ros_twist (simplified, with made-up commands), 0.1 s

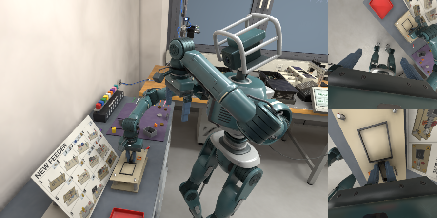R 504 -129 82, 0 -1 -100, 84 -54 0, 19. L 403 105 476, 0 0 -100, 0 -100 0, 110. Base. Camera 721 656 824, -39 -79 -48, -91 41 5

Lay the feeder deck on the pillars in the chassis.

right_twist: {linear: {x: 0.000, y: -0.001, z: -0.005}, angular: {x: 0.00, y: 0.00, z: 0.00}}
right_gripper: {position: 0.034}
left_twist: {linear: {x: 0.000, y: 0.000, z: 0.000}, angular: {x: 0.00, y: 0.00, z: 0.00}}
left_gripper: {position: 0.110}
cmd_vel: {linear: {x: 0.000, y: 0.000}, angular: {z: 0.00}}
